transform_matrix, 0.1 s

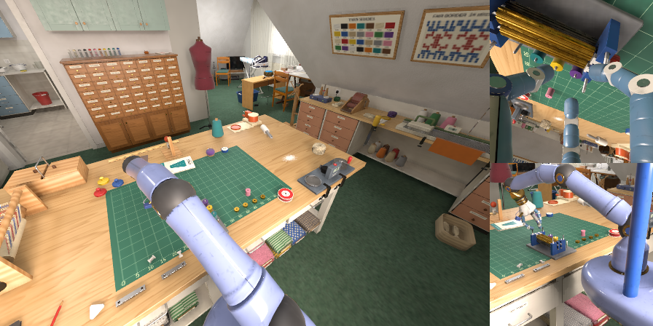R 623 59 140, -10 -46 -88, 99 -13 -4, 44, tips 0 -30 146, 26 15 146, -26 15 146. Camera 14 105 749, 68 -42 -60, -52 -85 0
matrix: 0.097 0.990 -0.102 0.623 0.877 -0.133 -0.461 0.059 -0.470 -0.045 -0.881 0.140; gripper: 0.044; thumb: 0.000 -0.030 0.146; index: 0.026 0.015 0.146; middle: -0.026 0.015 0.146

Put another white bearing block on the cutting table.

matrix: 0.045 0.993 -0.107 0.649 0.874 -0.091 -0.477 0.042 -0.484 -0.072 -0.872 0.129
